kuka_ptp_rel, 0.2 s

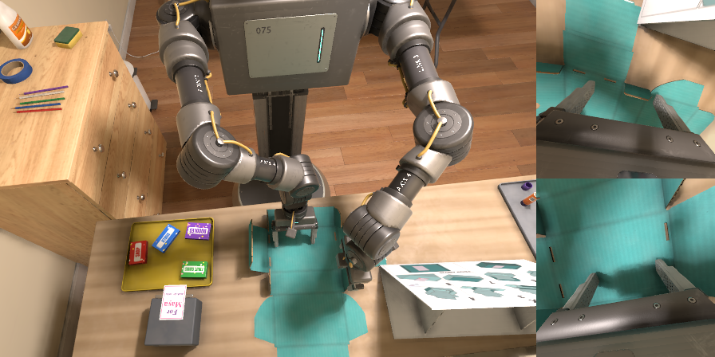R joints 88 -5 -125 96 -60 -25 12, 495 -18 858, 35 -1 -94, -1 -100 1, 100. L joints 89 4 -116 61 -69 15 58, 598 113 907, -7 0 -100, 100 -1 -7, 102. Torso joints 807. Base. Camera 793 -97 1775, -49 2 -87, 9 100 -3

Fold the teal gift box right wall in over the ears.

R: GRIP(99.2)
L: PTP_REL {A1 0.90, A2 0.03, A3 -0.44, A4 0.79, A5 0.34, A6 0.35, A7 0.24}
